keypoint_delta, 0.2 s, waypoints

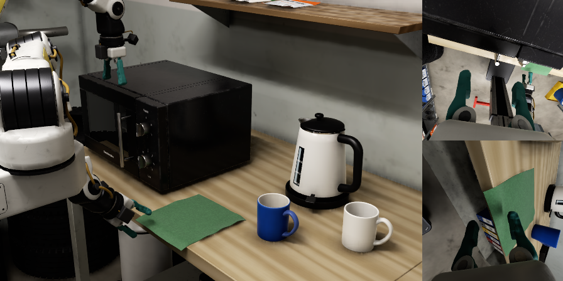R -186 672 1161, 55 70 45, 54 -71 45, 51. L -273 367 1433, 0 100 0, 64 0 -77, 72. Camera 1552, 0 36 93, 100 0 0

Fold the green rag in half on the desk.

R507502505499500502500499501 L500500500499500500499500500
